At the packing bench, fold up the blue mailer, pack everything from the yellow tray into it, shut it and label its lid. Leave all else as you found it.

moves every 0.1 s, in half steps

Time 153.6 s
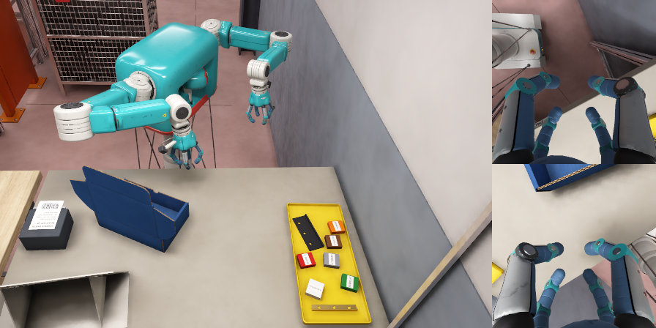C544 R468725478513599494492507599039t500474623i527500623m500526623r474500623e395665450 L532731550513599494593490535050t500532623i532500623m500468624r468500623e550684621

B510531460
L499498498500502500500 B514531441
R496498500 L495496499 B517529426
R496498500 B520527416
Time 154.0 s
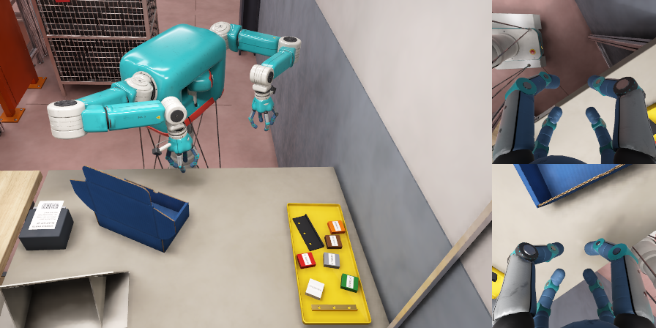C544 R463725473512599493502507600039t500474623i527500623m500526623r474500623e390665452 L534731539512599493596490525050t500532623i532500623m500468624r468500623e558684609

L501500497 B523524408
R499498498 B527522399
B529518396
L499498498 B529516394
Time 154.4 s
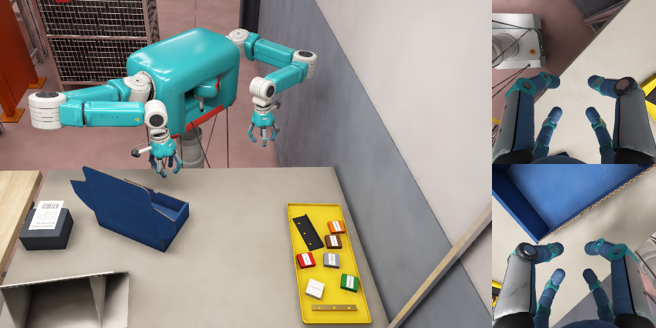C544 R449725466510599491523507597039t500474623i527500623m500526623r474500623e374665461 L532731516510599491599490504050t500532623i532500623m500468624r468500623e570684581

R498498501 B531512392
B532509393
B533506393
L499498498 B532503395
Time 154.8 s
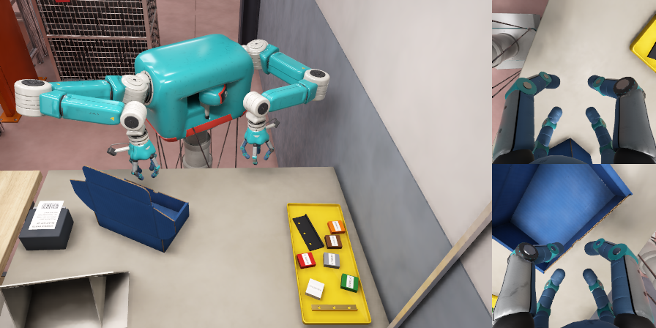C544 R432726463508599489545507589039t500474623i527500623m500526623r474500623e358665475 L524731491508599489597490480050t500532623i532500623m500468624r468500623e577684546

B532500400
B530497414
R499498498 B528494427
B525492440
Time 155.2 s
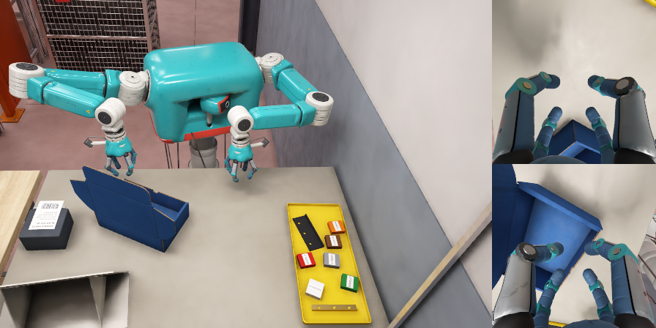C544 R413725465504599487566507575039t500474623i527500623m500526623r474500623e344665496 L509731469504599487589490456050t500532623i532500623m500468624r468500623e574684508

R500498500 B521490460
L501498502 B517488480
L503498501 B512487493
R503496501 L504498502 B507486503
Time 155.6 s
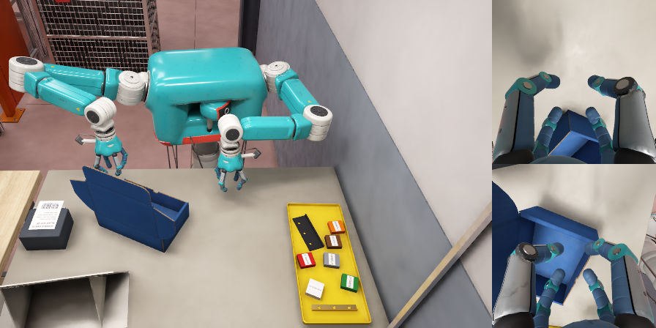C544 R407726465503599487573507568039t500474623i527500623m500526623r474500623e340665505 L503731459503599487585490448050t500532623i532500623m500468624r468500623e570684489

B502486506
B499486501
B498486489
B498486474
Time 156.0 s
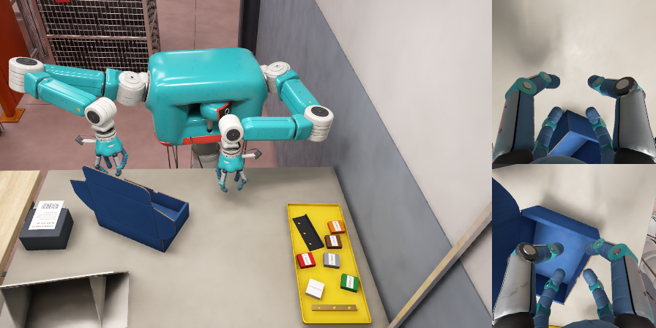C544 R407725465503599487574507567039t500474623i527500623m500526623r474500623e341665504 L503731459503599487584490447050t500532623i532500623m500468624r468500623e570684488

R497498502 L497496502 B498486460
L497496502 B498484452
B498483445
B498481441
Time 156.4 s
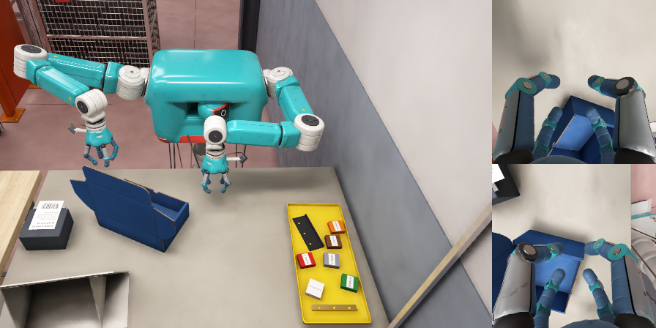C544 R395725476501599486583507555039t500474623i527500623m500526623r474500623e336665523 L489731456501599486575490435050t500532623i532500623m500468624r468500623e561684475

B498480436
R499498503 L498498501 B499477430
B499475426
B500473427
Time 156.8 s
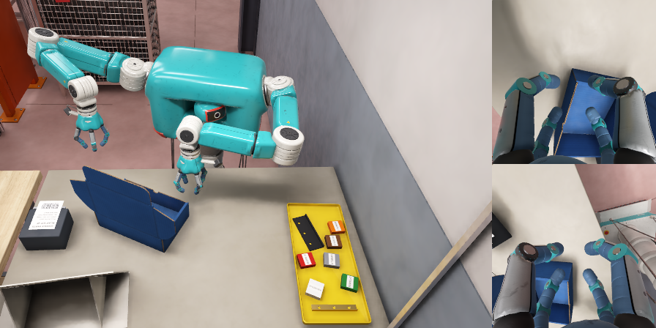C544 R381725496498599486593507536039t500474623i527500623m500526623r474500623e334665554 L468731455498599486559490420050t500532623i532500623m500468624r468500623e544684458

B501470427
B503468425
R498498501 B504465428
B505463434
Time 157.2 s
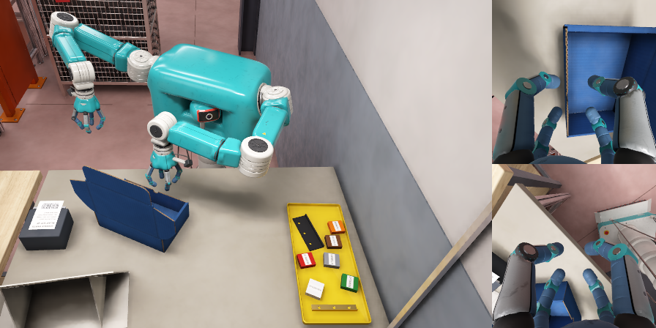C544 R371725520495599487599507511039t500474623i527500623m500526623r474500623e340665588 L446731459495599487537490408050t500532623i532500623m500468624r468500623e520684444

B506461442
B506459451
B505457462
B505455471
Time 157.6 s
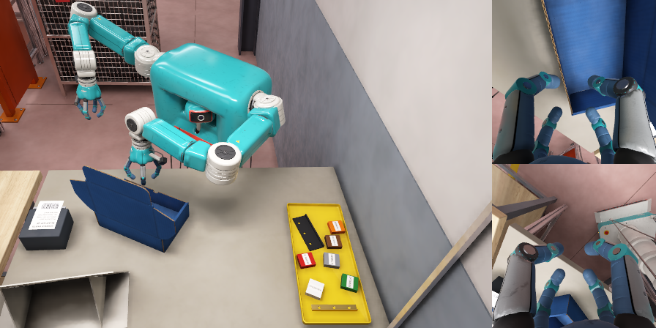C544 R367725538492599488600507493039t500474623i527500623m500526623r474500623e351665612 L429731464493599488519490402050t500532623i532500623m500468624r468500623e498684435

R502496499 B504454475
R499498498 B504452485
B503452490
B502451499
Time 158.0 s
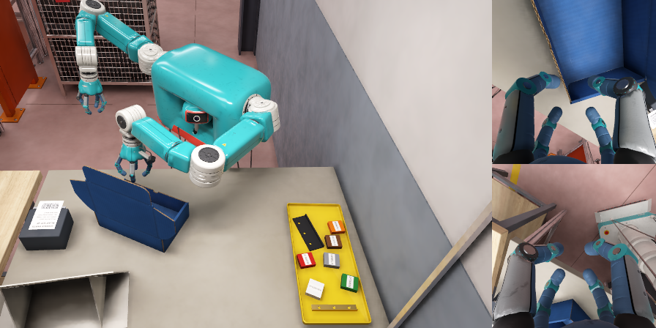C544 R366725545491599489599507485039t500474623i527500623m500526623r474500623e356665622 L422731466492599489512490401050t500532623i532500623m500468624r468500623e487684432

hold
hold
L504496502
hold
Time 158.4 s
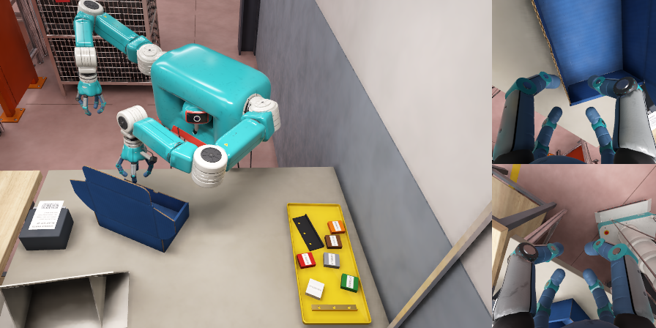C544 R366725543492599489599507487039t500474623i527500623m500526623r474500623e355665620 L424731466492599489513490401050t500532623i532500623m500468624r468500623e488684432

hold
hold
hold
hold
